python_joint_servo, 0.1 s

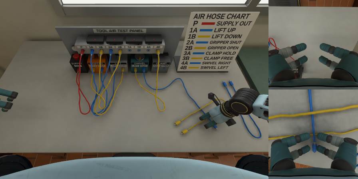R joints 82 88 -122 123 64 -56 110, 306 -356 5, 2 1 -100, 39 -92 0, 14, tips 19 -14 109, 19 16 109, -19 16 109, -19 -16 109. L joints 66 112 -73 126 94 -80 -75, 300 450 191, 0 0 -100, 0 100 0, 28, tips 19 22 109, 19 -22 109, -19 -22 109, -19 22 109. Torso joints 751. Base. Head 0 60. Camera 119 0 615, 51 0 -86, 0 -100 0
right.servo_j([1.423, 1.539, -2.128, 2.152, 1.123, -0.980, 1.924])
right.gripper.move(0.014)
right.move_thumb(0.019, -0.014, 0.109)
right.move_index(0.019, 0.016, 0.109)
right.move_middle(-0.019, 0.016, 0.109)
right.move_ring(-0.019, -0.016, 0.109)
left.servo_j([1.160, 1.962, -1.276, 2.205, 1.644, -1.405, -1.311])
left.gripper.move(0.028)
left.move_thumb(0.019, 0.022, 0.109)
left.move_index(0.019, -0.022, 0.109)
left.move_middle(-0.019, -0.022, 0.109)
left.move_ring(-0.019, 0.022, 0.109)
torso.move(0.751)
base.move(0.000, 0.000, 0.000)
head.move(-0.002, 1.040)

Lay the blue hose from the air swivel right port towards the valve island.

right.servo_j([1.390, 1.496, -2.146, 2.122, 1.090, -0.932, 1.963])
right.gripper.move(0.005)
right.move_thumb(0.019, -0.009, 0.109)
right.move_index(0.019, 0.011, 0.109)
right.move_middle(-0.019, 0.011, 0.109)
right.move_ring(-0.019, -0.011, 0.109)
